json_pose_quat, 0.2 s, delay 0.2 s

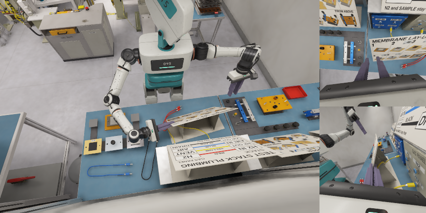R 470 4 185, -31 93 -22, 85 16 -50, 2. L 355 381 309, 20 5 -98, 24 -97 0, 28. Base. Camera 795 -100 1060, -46 3 -89, 9 100 -1
{"right": {"position": [0.470, 0.004, 0.185], "rotation": [0.583, -0.611, -0.489, -0.218], "gripper": 0.002}, "left": {"position": [0.355, 0.381, 0.309], "rotation": [0.014, -0.987, -0.122, -0.104], "gripper": 0.028}, "base": [0.000, 0.000, 0.000]}

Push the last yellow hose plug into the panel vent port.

{"right": {"position": [0.457, -0.001, 0.186], "rotation": [0.580, -0.617, -0.482, -0.225], "gripper": 0.000}}
